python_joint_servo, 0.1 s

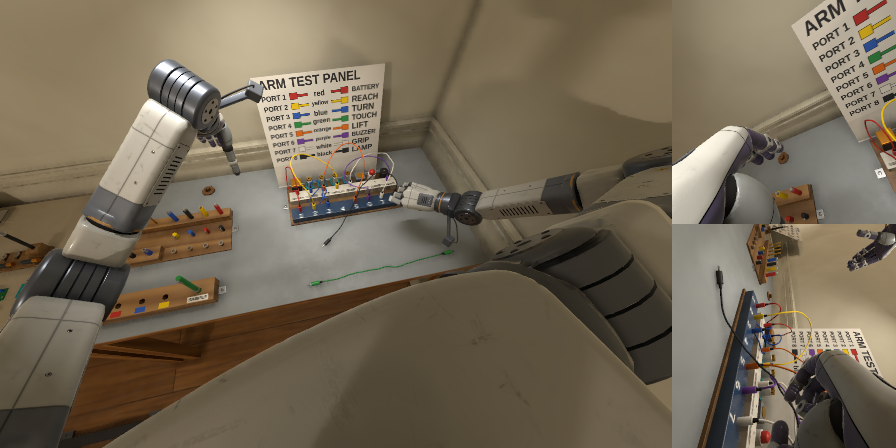R joints 15 85 -70 96 59 31 -36, 448 -451 125, 70 -13 -70, 45 85 28, 11, tips 18 29 107, 17 66 108, 7 44 74, -10 40 65, -21 39 59. L joints 64 7 -53 88 25 -99 53, 624 -13 356, 0 0 -100, -100 0 0, 96, tips 15 12 123, 21 -106 124, 4 -106 125, -13 -107 122, -28 -104 102. Torso joints 843. Base. Camera 111 -32 741, 48 -25 -84, -46 -89 0
right.servo_j([0.260, 1.486, -1.213, 1.681, 1.038, 0.537, -0.633])
right.gripper.move(0.011)
right.move_thumb(0.018, 0.029, 0.107)
right.move_index(0.017, 0.066, 0.108)
right.move_middle(0.007, 0.044, 0.074)
right.move_ring(-0.010, 0.040, 0.065)
right.move_little(-0.021, 0.039, 0.059)
left.servo_j([1.112, 0.120, -0.919, 1.536, 0.442, -1.728, 0.918])
left.gripper.move(0.096)
left.move_thumb(0.015, 0.012, 0.123)
left.move_index(0.021, -0.106, 0.124)
left.move_middle(0.004, -0.106, 0.125)
left.move_ring(-0.013, -0.107, 0.122)
left.move_little(-0.028, -0.104, 0.102)
torso.move(0.843)
base.move(0.000, 0.000, 0.000)

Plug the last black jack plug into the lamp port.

right.servo_j([0.313, 1.475, -1.210, 1.739, 0.950, 0.429, -0.328])
right.move_ring(-0.010, 0.041, 0.066)
right.move_little(-0.021, 0.039, 0.060)
